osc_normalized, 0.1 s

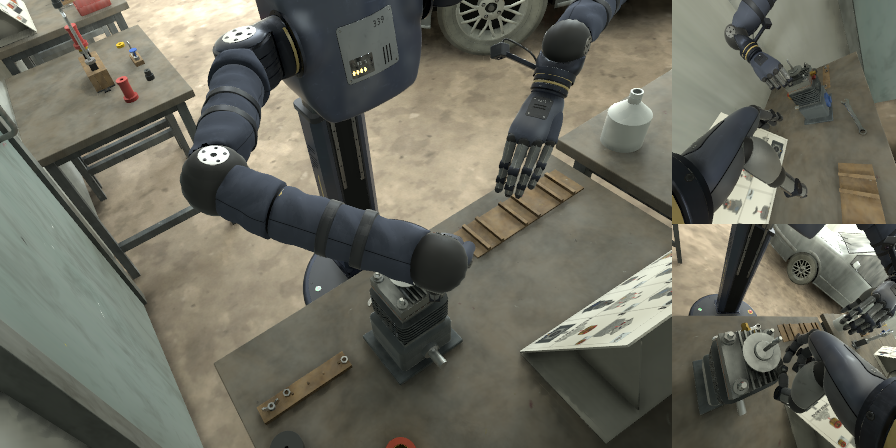R 522 -165 202, 1 0 -100, -70 71 -1, 8, tips 16 31 106, 19 64 108, 7 44 72, -10 42 63, -22 40 57. L 440 75 248, 3 -19 -98, -47 87 -18, 96, tips 15 14 122, 21 -109 123, 4 -109 124, -13 -109 121, -28 -107 100. Base. Camera 896 -456 894, -63 25 -74, 52 84 -16

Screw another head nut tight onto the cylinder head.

[0.000, 0.000, -0.003, 0.020, 0.025, 0.056, 0.82, 0.000, 0.000, 0.000, 0.000, 0.000, 0.000, 0.000, 0.000, 0.000, 0.000, -0.001, 0.010, 0.000, 0.000, 0.000, 0.000, 0.000, 0.000, 0.000, 0.000, 0.000, -1.00, 0.000, 0.000, 0.000, 0.000, 0.000, 0.000, 0.000, 0.000, 0.000, 0.000, 0.000, 0.000, 0.000, 0.000, 0.000, 0.000, 0.000, 0.000]
